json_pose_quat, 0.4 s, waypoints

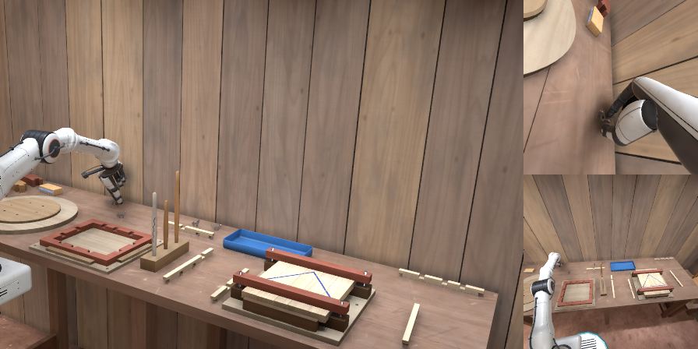R 934 193 24, 32 -22 -92, 56 83 0, 8, tips 21 45 177, 22 88 178, 9 62 106, -14 57 94, -30 55 85. Base. Camera -863 -1255 790, 88 38 -27, 41 -91 6
{"arm": {"position": [0.934, 0.193, 0.024], "rotation": [0.191, 0.287, 0.937, -0.061], "gripper": 0.008, "thumb": [0.021, 0.045, 0.177], "index": [0.022, 0.088, 0.178], "middle": [0.009, 0.062, 0.106], "ring": [-0.014, 0.057, 0.094], "little": [-0.030, 0.055, 0.085]}, "base": [0.000, 0.000, 0.000]}

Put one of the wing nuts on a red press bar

{"arm": {"position": [0.933, 0.193, 0.025], "rotation": [0.192, 0.287, 0.937, -0.060], "gripper": 0.002, "thumb": [0.021, 0.051, 0.177], "index": [0.023, 0.082, 0.178], "little": [-0.029, 0.055, 0.085]}}
